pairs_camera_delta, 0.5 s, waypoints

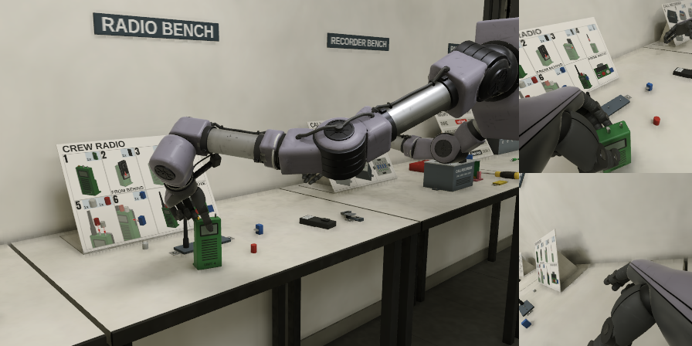R 206 9 1666, -45 63 -63, -85 -9 52, 96, tips 15 -12 123, 26 105 124, 5 106 125, -16 106 122, -40 102 103. L -124 115 1111, 39 85 34, 40 18 -90, 28, tips 15 -24 124, 22 -67 125, 5 -67 125, -11 -40 66, -27 -38 60. Base. Camera 1229, -1 -98 -19

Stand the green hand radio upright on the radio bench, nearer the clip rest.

R: position x=+0 y=+0 z=+0 thumb thumb_x=+0 thumb_y=+0 thumb_z=+0 | L: position x=+0 y=+0 z=+0 rotation rx=-0.5 ry=+0.0 rz=+0.0 grip=-23 thumb thumb_x=+0 thumb_y=-10 thumb_z=-2 index index_x=-1 index_y=+9 index_z=-1 middle middle_x=+0 middle_y=+8 middle_z=-1 ring ring_x=+0 ring_y=+0 ring_z=+0 little little_x=+0 little_y=+0 little_z=-1 | base forward=+0 left=+0 turn_left=+0.0
